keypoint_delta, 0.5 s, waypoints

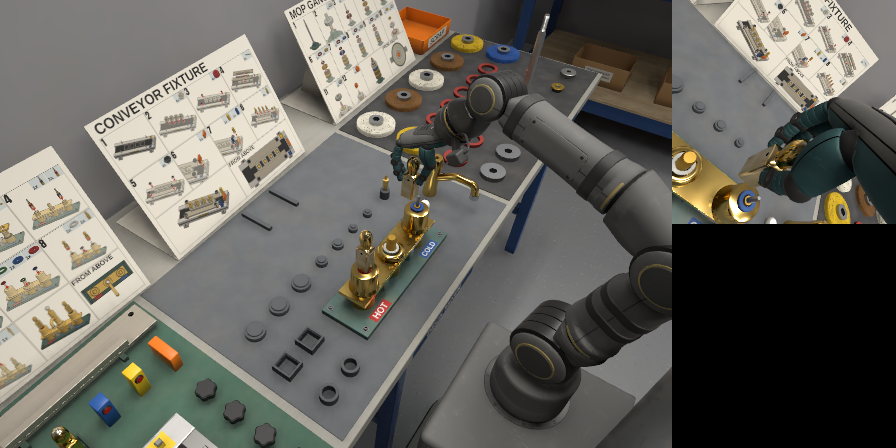R 125 572 664, 0 100 -1, -80 0 60, 19, tips 13 23 104, 21 54 105, 6 55 105. Base. Camera 779, 0 72 69, 100 1 0

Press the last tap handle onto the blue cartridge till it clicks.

R523519527489500510512500492t504532486i496482493m499484493 B500500500
